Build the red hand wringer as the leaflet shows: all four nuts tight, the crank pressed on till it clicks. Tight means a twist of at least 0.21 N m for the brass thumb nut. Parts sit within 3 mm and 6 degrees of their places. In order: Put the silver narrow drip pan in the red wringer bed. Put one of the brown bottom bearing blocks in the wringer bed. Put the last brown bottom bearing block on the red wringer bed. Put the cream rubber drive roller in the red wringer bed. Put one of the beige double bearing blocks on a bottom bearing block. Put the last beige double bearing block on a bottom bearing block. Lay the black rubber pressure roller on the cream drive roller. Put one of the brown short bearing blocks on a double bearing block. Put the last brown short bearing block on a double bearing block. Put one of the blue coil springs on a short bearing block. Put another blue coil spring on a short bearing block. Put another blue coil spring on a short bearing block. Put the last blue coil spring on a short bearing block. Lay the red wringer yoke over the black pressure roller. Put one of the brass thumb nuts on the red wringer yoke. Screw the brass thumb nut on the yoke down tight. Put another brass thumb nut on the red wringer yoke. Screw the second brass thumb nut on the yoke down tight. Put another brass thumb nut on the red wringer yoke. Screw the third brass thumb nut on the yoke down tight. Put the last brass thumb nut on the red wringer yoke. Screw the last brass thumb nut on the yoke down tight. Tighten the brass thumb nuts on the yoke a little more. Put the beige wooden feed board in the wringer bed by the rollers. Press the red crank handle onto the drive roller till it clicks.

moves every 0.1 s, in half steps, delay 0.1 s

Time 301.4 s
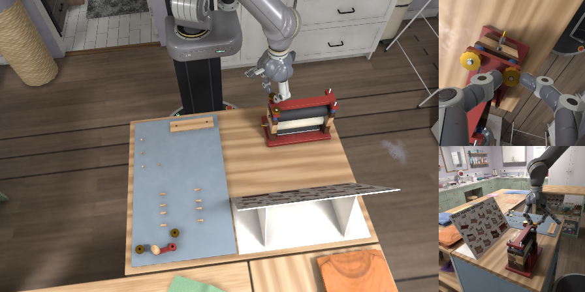C557 R536714439501600500452501588022t500476675i530618663m500521677r470622660e461593480

R501498502500516500500i500494504r500492506
R501500502500558500500t500516494i500494504m500478491r500492506
R499500503501592502500t500517494i500494504m500476490r500492505
R499498503501604502500i500493505r500492505
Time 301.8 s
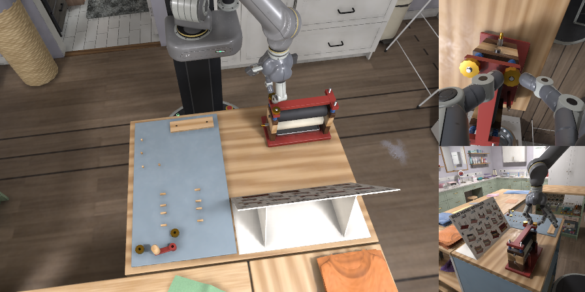C557 R536714439501600500480501598021t500477675i530610668m500520677r470612667e462592481

R499500503500606500500i500493504r500493505
R499500503500604500500i500496502m500477490r500492505
R501500502502602499500t500516494i500500499m500478491r500495502
R500500500502600499500i500497501m500479491r500501499
